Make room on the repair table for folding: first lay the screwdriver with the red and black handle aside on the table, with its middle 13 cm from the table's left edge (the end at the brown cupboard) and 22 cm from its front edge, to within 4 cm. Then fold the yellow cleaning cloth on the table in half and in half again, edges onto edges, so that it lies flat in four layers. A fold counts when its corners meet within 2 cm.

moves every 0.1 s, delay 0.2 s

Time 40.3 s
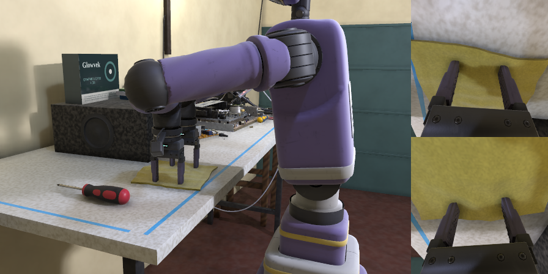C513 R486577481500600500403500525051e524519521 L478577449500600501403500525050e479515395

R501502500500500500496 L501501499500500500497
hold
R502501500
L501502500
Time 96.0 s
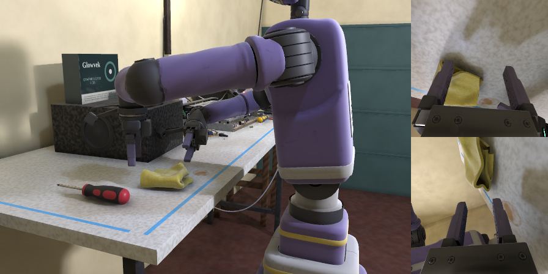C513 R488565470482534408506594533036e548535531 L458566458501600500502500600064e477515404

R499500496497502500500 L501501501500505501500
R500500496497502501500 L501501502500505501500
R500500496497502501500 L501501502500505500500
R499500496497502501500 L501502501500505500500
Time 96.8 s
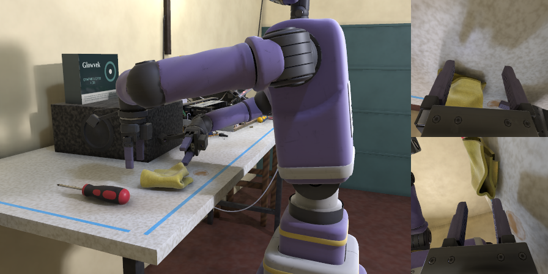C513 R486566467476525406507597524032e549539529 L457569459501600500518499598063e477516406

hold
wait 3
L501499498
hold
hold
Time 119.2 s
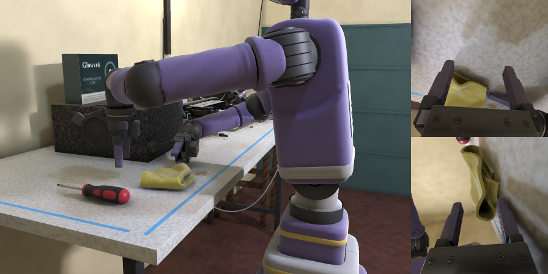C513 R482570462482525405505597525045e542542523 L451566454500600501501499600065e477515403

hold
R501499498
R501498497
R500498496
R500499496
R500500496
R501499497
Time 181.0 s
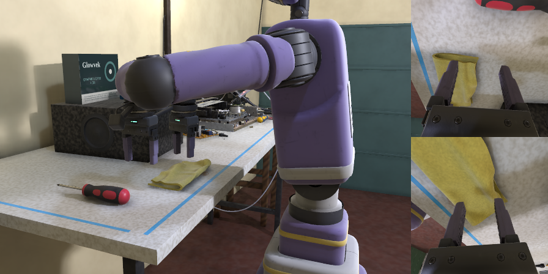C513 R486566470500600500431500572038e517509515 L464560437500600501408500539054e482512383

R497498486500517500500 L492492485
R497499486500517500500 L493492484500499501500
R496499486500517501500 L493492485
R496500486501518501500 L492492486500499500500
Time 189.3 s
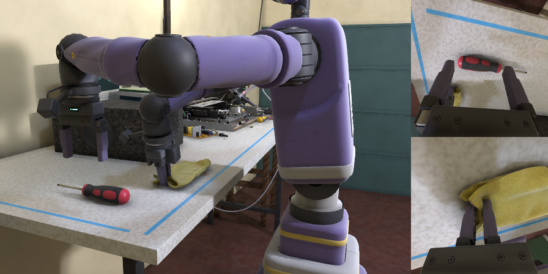C513 R478577448509597523537476590009e509516478 L445550406500600500405500531064e489506371

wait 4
R502500500
hold
hold
R502496501
R502493501498500501500
R502492502497499501500
R503492503
R503491503498500501500
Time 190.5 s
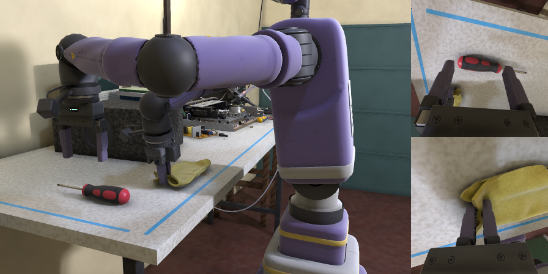C513 R478575448508597521536477590008e509515481 L445550406500600500405500531064e489506371

R503491502497500501500
R503490503497500501500
R503490504497500501500
R503490504497500501500
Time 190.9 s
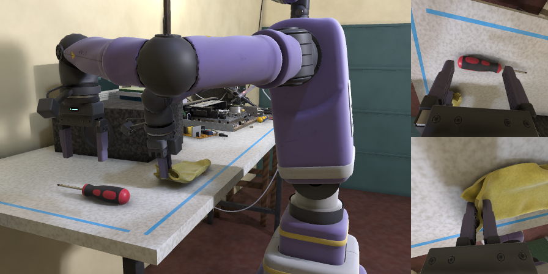C513 R478571449507598518536481591008e508513485 L445550406500600500405500531064e489506371

R504490505496500502500
R504489507495500502500
R505489509495500502500
R505490509494500502500
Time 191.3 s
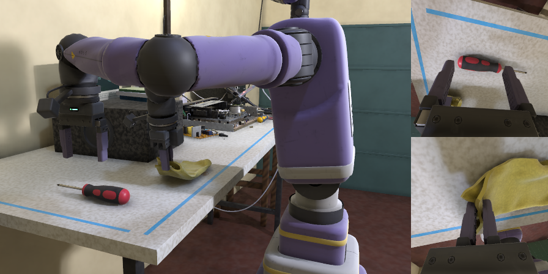C513 R479567450504599512536487592008e509511492 L445550406500600500405500531064e489506371

R505490509493500502497
R505492510493500503500
R505494510493500503500
R505496509492500503500
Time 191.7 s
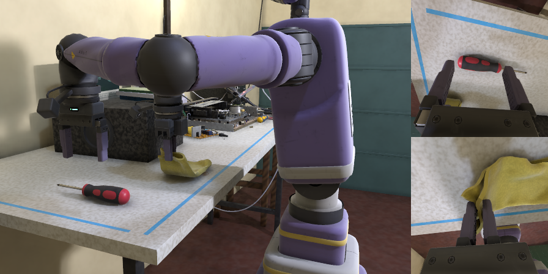C513 R480563454501600503537497593007e511510502 L445550406500600500405500531064e489506371

R505496509492500503500
R505495509492500503500
R505495509491500503500
R505496509491500503500
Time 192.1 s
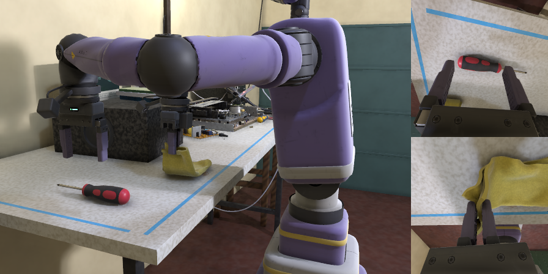C513 R482561458496600491536510593007e515511511 L445550406500600500405500531064e489506371

R505498510491500504500e513502519
R505499509490500504500
R505500508490500503500
R504501507490500504500
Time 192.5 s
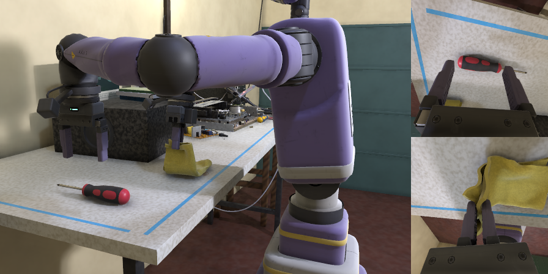C513 R484560462491597477535525590007e521512520 L445550406500600500405500531064e489506371

R504501507491501504500
R504501508491501503500
R504502507490500504500
R504503506490500504500
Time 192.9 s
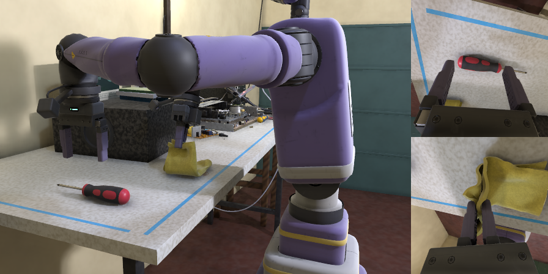C513 R485560465485592464534539585007e528516527 L445550406500600500405500531064e489506371

R504503506491500504500
R503503506491500503500
R504503505491500503500
R504503505492500503500
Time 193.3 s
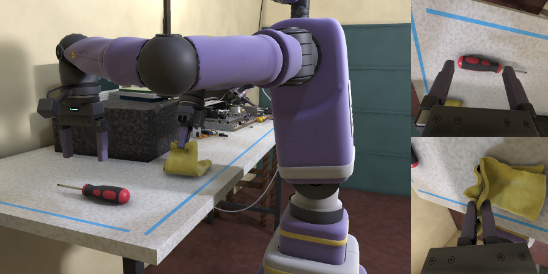C513 R486562468480585451532553579007e536519531 L445550406500600500405500531064e489506371

R503502505493500503500
R503503504493500503500
R503503504493500503500
R502503504494500503500
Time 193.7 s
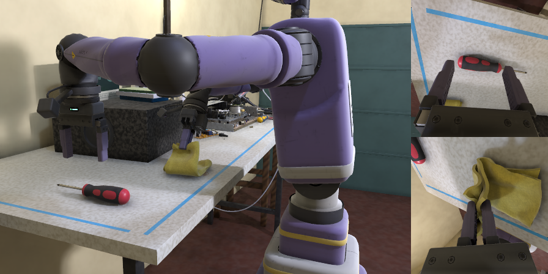C513 R487563470477578441529563572007e542522534 L445550406500600500405500531064e489506371

R502503504494500503500
R503502504495500503500
R503502503495500502500
R503502502495500501500
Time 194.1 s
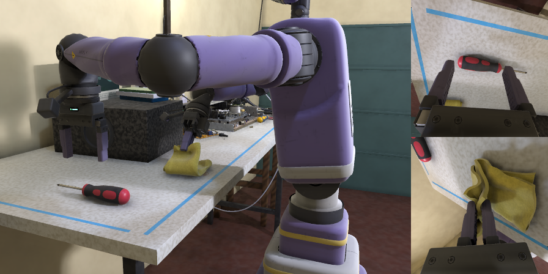C513 R487565472474571435526570566007e546525535 L445550406500600500405500531064e489506371

R502501501496500502500
R502501501497500502500
R502502501496500501500
R502502502497500501500
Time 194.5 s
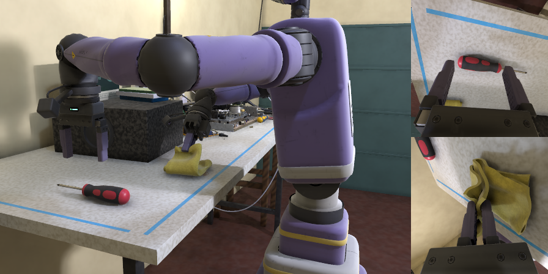C513 R488566473472566430524575561006e548526535 L445550406500600500405500531064e489506371

R501501502497500502500
R501501501497500501500
R502501501497500501500
hold
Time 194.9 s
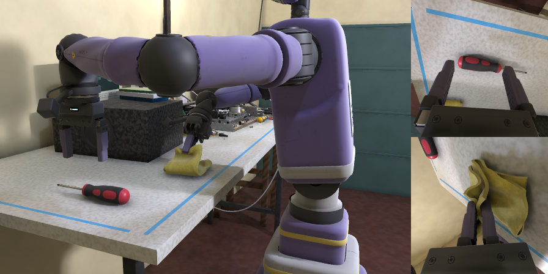C513 R488567474471562427523578558006e550528535 L445550406500600500405500531064e489506371

R501500500
hold
hold
hold
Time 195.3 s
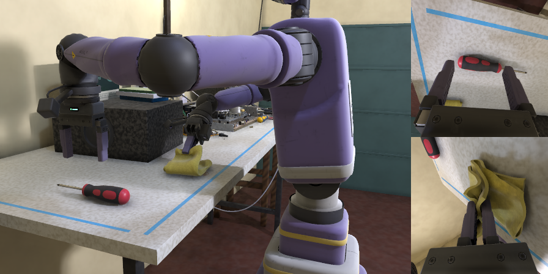C513 R488567474471561426523579556006e550528535 L445550406500600500405500531064e489506371

hold
hold
R501499499
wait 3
L502499504500502500500
R502500501 L503500508500504500500
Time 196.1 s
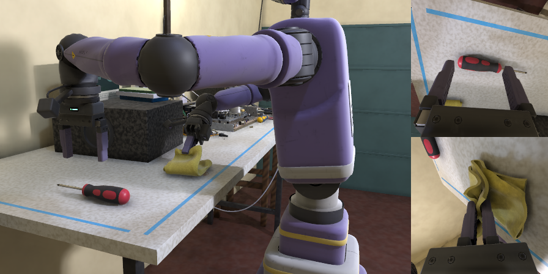C513 R488567473471561426523579556006e550528535 L445550406500600500405500531064e489506371

R502500501499500501500 L504500511500505500500
L504500513500506501500
R502500501498500501500 L503500514500507501500
L503500516500508500500
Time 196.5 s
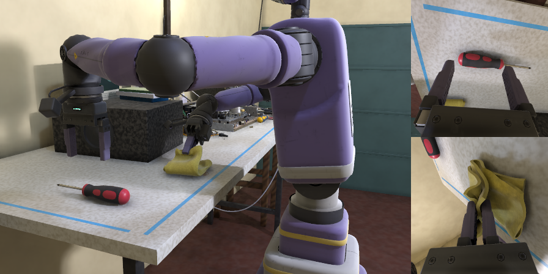C513 R488567474471560426522580556006e551528535 L446550410500600500408500538064e488507372

R502500501498500501500 L504501520500509500500
R502500501 L505502523500511500500
R502500502498501501500 L506502526500513500500
R502501502497501501500 L506502528501514500500
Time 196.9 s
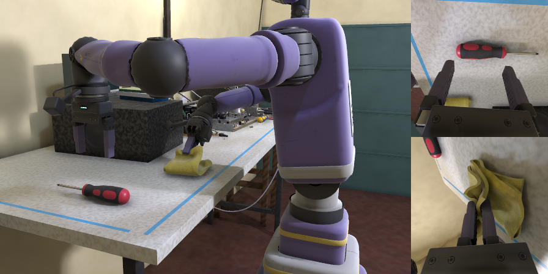C513 R488568474470558424521581554006e552529535 L447551419500600500414500551064e485507377

R502501501497500501500 L507503531501515500500
R502500501497500501500 L508504533500515500500
R502500501497500501500 L509505534500516500500
R502501501497500501500 L510506535500517500500
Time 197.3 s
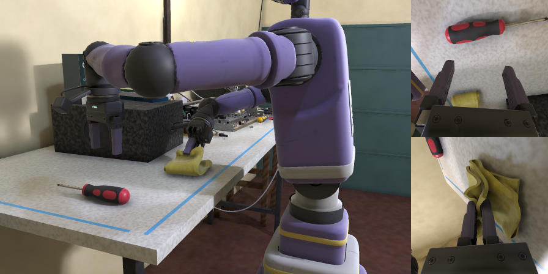C513 R489568475469554422521584550006e553530535 L449553432500600500428500569064e481509386

R501500501498500502500 L511506535501516500500
R501500501498500502500 L511506534501516500500e494501528
R502501501497500501500 L512507531500515500500
R502501500497500501500 L511508530500514501500
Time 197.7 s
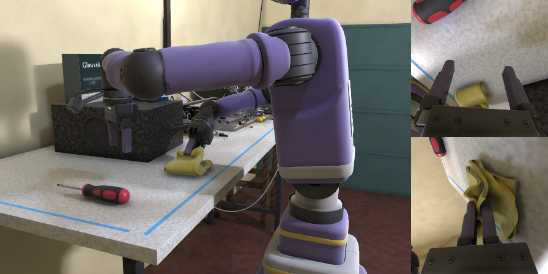C513 R489569476468551420519586547006e555531535 L453556448500600500447500585064e478510397

R502500500498500501500 L510508527501513500500
R501500500498500501500 L509507524501512500500
L509506520501510500500
R501500499498500501500 L508504517500508500500
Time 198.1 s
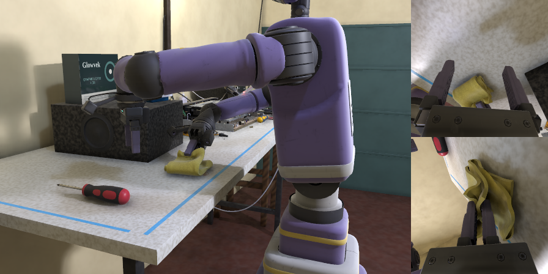C513 R489569476467548418518588544006e556533534 L457559460500600500465500594064e477512407

L507503514500507500500
L507503512501507501500
R501499499499500500500 L506503510501505501500
L505502508500504500500
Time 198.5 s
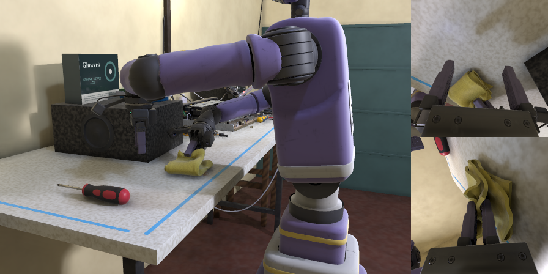C513 R489570476467546418517589543006e556533534 L460562467500600500477500597064e477513413

L503501505
hold
hold
hold
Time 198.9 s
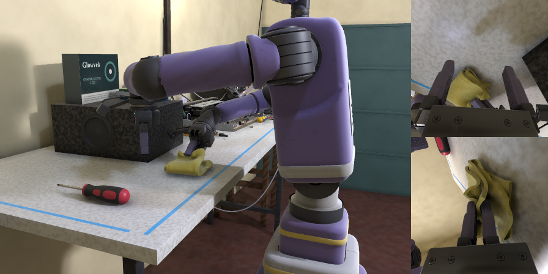C513 R489570476467545417517589542006e556534534 L461562470500600500480500598064e478514416

hold
hold
R500499498 L500499497
hold
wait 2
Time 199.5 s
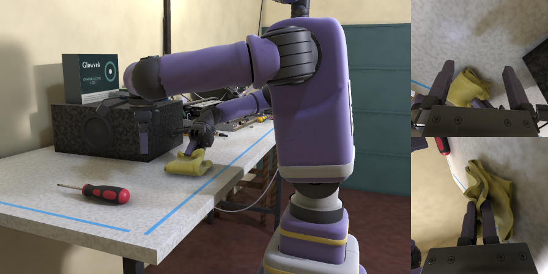C513 R489570476467546417517589542006e556534534 L461562470500600500480500598064e478514416

R501498499500500501505
R501497499500500501509
R501497499500500500500
R500497498500500500507
R500496497
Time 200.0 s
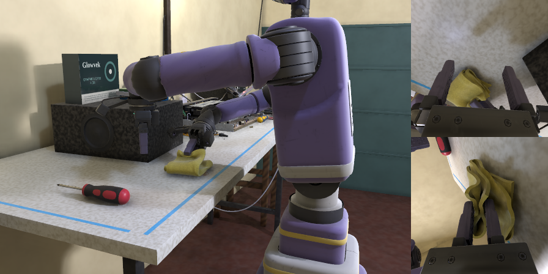C513 R489569476467545417517589542016e556533534 L461562470500600500480500598064e478514416

R501496497500500500507
R501496498
R500496498500500500507
R500496497
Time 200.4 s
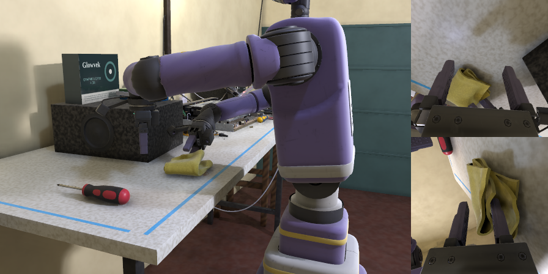C513 R489568475467545417517589542029e556533534 L461562470500600500480500598064e478514416

R500496497500500500506
R500496497
R501496497
hold
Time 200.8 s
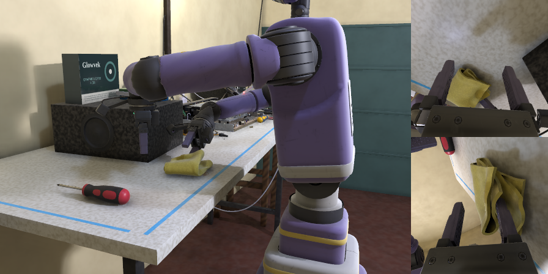C513 R488566475467545417517589542042e555532534 L461562470500600500480500598064e478514416

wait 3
R501499500
R502499501
R504500503
R505500504
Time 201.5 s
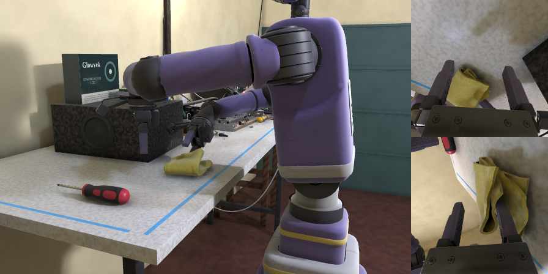C513 R489566475467545417517589542042e556532534 L461562470500600500480500598064e478514416

R505499505
R505499506
R506499508
R506499509
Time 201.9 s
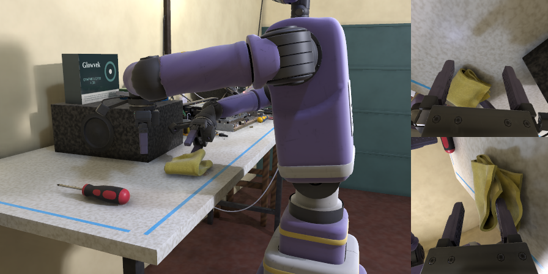C513 R490566477467545417517589542042e558532535 L461562470500600500480500598064e478514416

R506499508
R505499508
R504499508
R503499508
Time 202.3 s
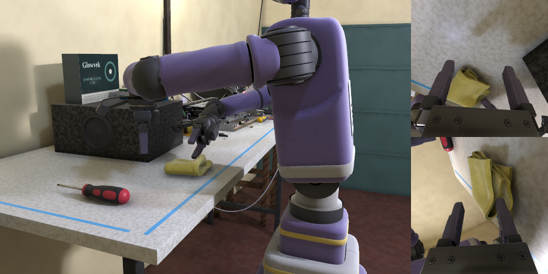C513 R493566481467545417517589542042e561530536 L461562470500600500480500598064e478514416

R503499506
R503498505
R502499504
R501500502
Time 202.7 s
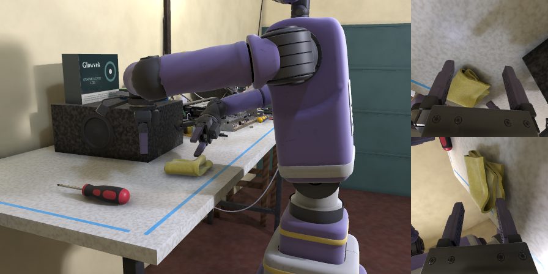C513 R494565485467545417517589542042e563529537 L461562470500600500480500598064e478514416

hold
hold
R500499500
R498500501499500500503e495499500
R497500501
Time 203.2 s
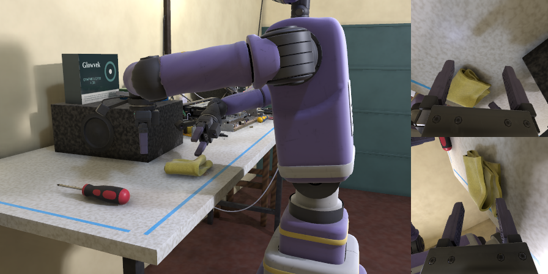C513 R494565486467545417517589542042e563529537 L461562470500600500480500598064e478514416

R497500501499500501500
R497501502499500501497
R497501502499500501500
R496501501
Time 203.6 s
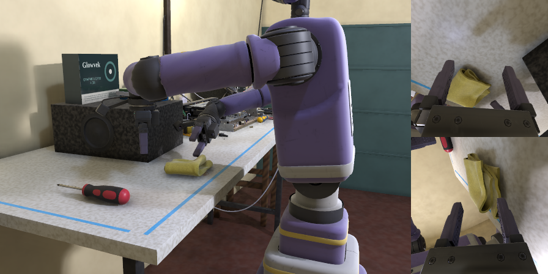C513 R492566487467543416517590540045e561530537 L461562470500600500480500598064e478514416

R495501502499500501497
R494501503499500501497
R494501502499500500497
R493502502499501500497
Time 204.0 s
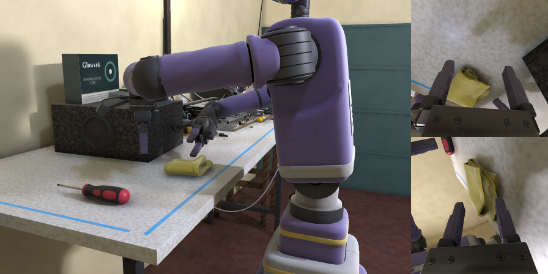C513 R490567489466541415515591538039e559531536 L461562470500600500480500598064e478514416

R492503502500500500497
R491504500500500500496
R489504496500500500496
R489503494
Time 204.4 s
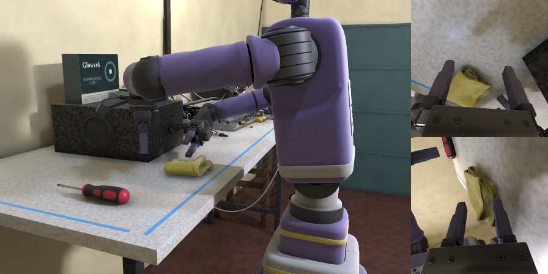C513 R486568490467541415515591537032e556533534 L461562470500600500480500598064e478514416

R491502492
R494502491
R496502490
R497501489
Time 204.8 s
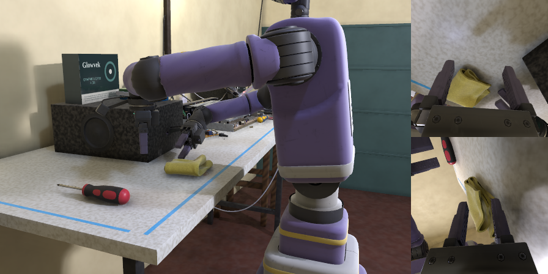C513 R482570487467540415516591537030e551535532 L461562470500600500480500598064e478514416

R497500489
R497500490
R498500490
R499499491
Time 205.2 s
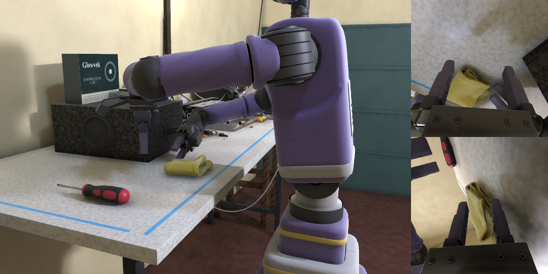C513 R480571483466540415516591537030e549536530 L461562470500600500480500598064e478514416

R500499493
R500499493
R501499493
R501499494
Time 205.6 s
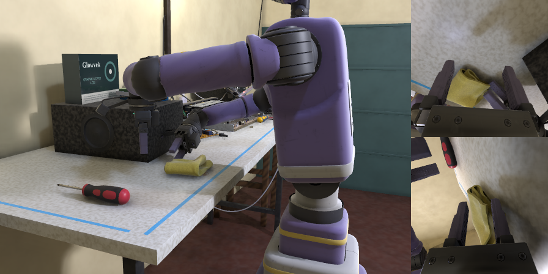C513 R479571480466541415516591537030e548536529 L461562470500600500480500598064e478514416

R500500495
R500500495
R501499496
hold
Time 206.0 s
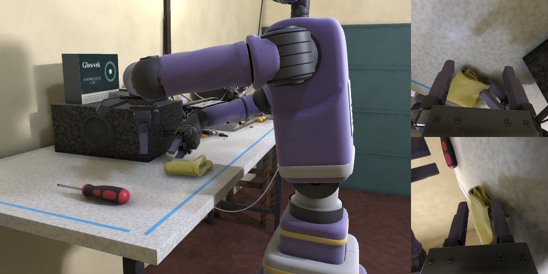C513 R479571478466540415516591537030e548537529 L461562470500600500480500598064e478514416

hold
hold
R501500499500500500495
R502501498
hold
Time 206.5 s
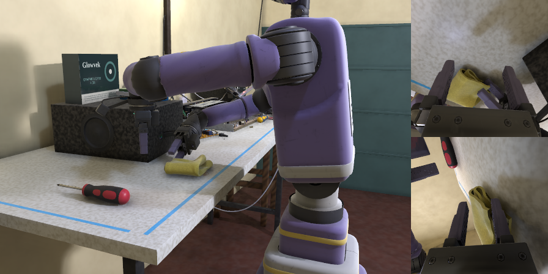C513 R479571477466540415516591537030e548537529 L461562470500600500480500598064e478514416

R502500499
R502500499
R502500499
R502501500500500501496
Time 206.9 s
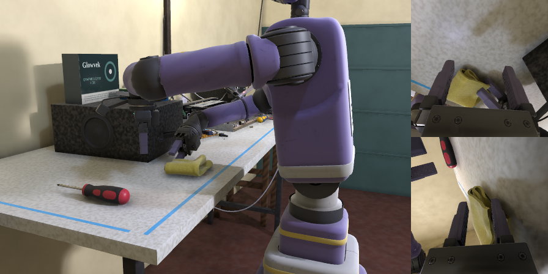C513 R479571477466540415516591537025e548537529 L461562470500600500480500598064e478514416

hold
R501501500501500500496
R501501501
R501500500500500500496
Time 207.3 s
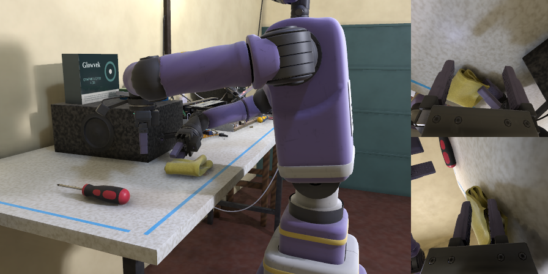C513 R480572477466541415515591538017e549537529 L461562470500600500480500598064e478514416

hold
R501499499500500500496
hold
R501499500500500500497
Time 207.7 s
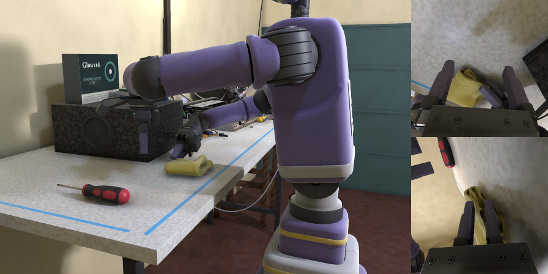C513 R480573478466540415515591538008e549538529 L461562470500600500480500598064e478514416

hold
R501499499
hold
R501499499500500500497
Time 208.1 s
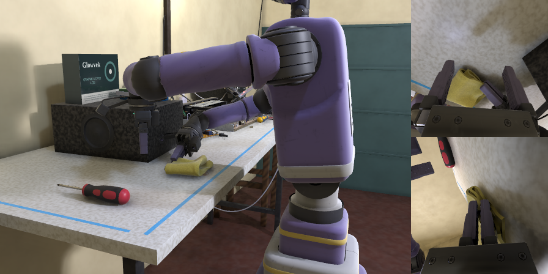C513 R480573478466540415515591537003e549538529 L461562470500600500480500598064e478514416

hold
hold
R501499499500500500505
hold
hold
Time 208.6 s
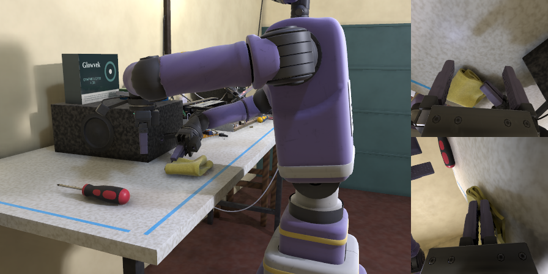C513 R480573478466540415515591537003e549538529 L461562470500600500480500598064e478514416

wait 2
R501498499500501500500
R501497499
R501497500500501501500
R501496501499501501500
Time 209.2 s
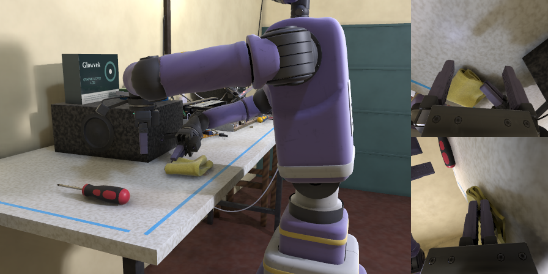C513 R480572478466540415516592537003e549537529 L461562470500600500480500598064e478514416

R502495501499502500500
R502495501499502500500
R503496502499502501500
R504495501499503501500
